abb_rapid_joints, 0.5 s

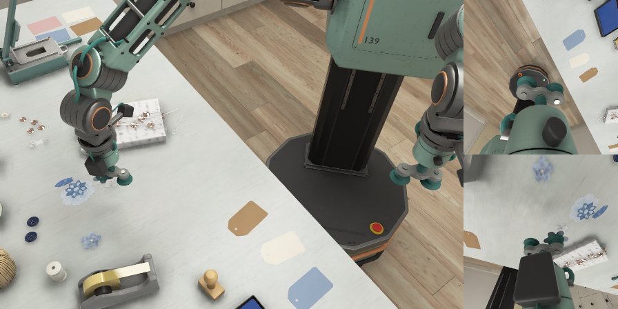R joints 126 25 -32 78 -23 -45 -19, 533 -567 845, 1 7 -100, -5 -100 -7, 0. L joints 137 -8 47 78 48 -55 -2, 553 -10 1013, 0 0 -100, 0 -100 0, 40. Torso joints 581. Camera 1004 -238 1554, -63 -11 -77, -19 98 2
T_ROB_R: MoveAbsJ [126.2,24.9,-31.9,78.2,-22.8,-45.0,-19.0], vmax, fine, tool0;
T_ROB_R: g_MoveTo 0.0;
T_ROB_L: MoveAbsJ [136.6,-7.9,46.6,77.8,48.4,-54.9,-1.7], vmax, fine, tool0;
T_ROB_L: g_MoveTo 40.0;
Set_torso [580.9];

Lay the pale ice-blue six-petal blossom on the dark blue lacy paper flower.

T_ROB_R: MoveAbsJ [121.8,35.0,-31.8,62.3,-24.1,-53.8,-20.8], vmax, fine, tool0;
T_ROB_L: MoveAbsJ [136.6,-7.8,46.5,77.9,48.4,-54.9,-1.7], vmax, fine, tool0;
